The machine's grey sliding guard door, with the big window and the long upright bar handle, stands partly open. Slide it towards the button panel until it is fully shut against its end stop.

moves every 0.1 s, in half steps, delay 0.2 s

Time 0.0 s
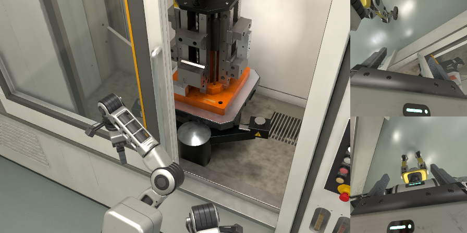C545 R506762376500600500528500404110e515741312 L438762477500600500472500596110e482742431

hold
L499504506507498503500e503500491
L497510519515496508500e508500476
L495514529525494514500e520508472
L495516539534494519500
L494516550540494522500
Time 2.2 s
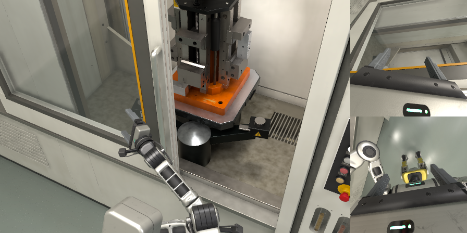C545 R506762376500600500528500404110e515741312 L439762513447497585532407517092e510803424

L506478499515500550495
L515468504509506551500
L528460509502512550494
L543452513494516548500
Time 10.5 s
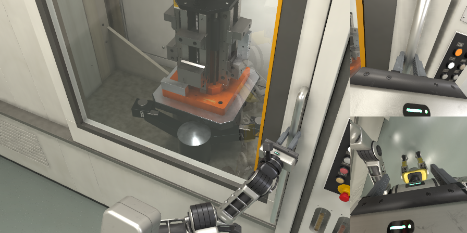C545 R506762376500600500528500404110e515741312 L584735468561484578579500438023e510803421

hold
hold
L504502499500500500500
hold
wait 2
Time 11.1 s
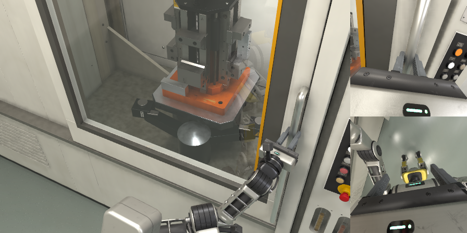C545 R506762376500600500528500404110e515741312 L584735468561484577579500438023e510803422

L502500500
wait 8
L502500500500500500517
hold
L500500500
hold
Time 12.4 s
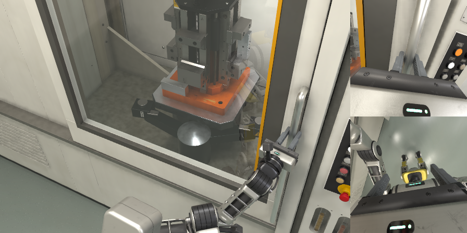C545 R506762376500600500528500404110e515741312 L584735468561484577578500438039e510803422

L497500496
L496504487500504500500
L487506474500504500510
L473510460
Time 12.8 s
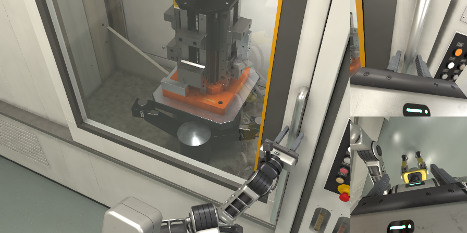C545 R506762376500600500528500404110e515741312 L584735468561484577578500438040e510803421

L461510448500500500540e497532484
L454512443500500500540e495534495
L456512447500500500530e496526501
L464510455e497518494
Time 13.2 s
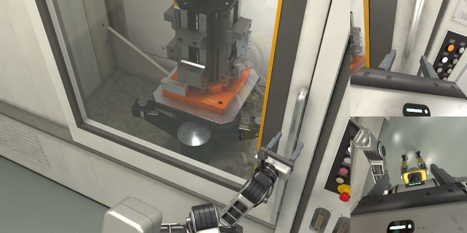C545 R506762376500600500528500404110e515741312 L579737459563484576577500436080e509809418

L474506468e498512490
L487504484
L497502496
hold
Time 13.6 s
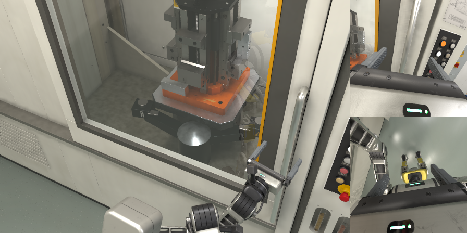C545 R506762376500600500528500404110e515741312 L571739449563484576577500436110e509814417

hold
hold
hold
hold
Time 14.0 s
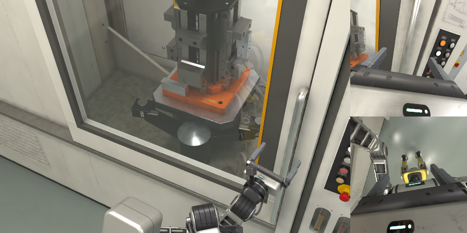C545 R506762376500600500528500404110e515741312 L570739449563484576577500436110e509814417

hold
hold
hold
hold
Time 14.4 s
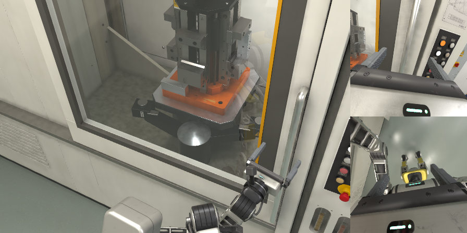C545 R506762376500600500528500404110e515741312 L571739449563484576577500436110e509814417

hold
hold
hold
hold
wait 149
done
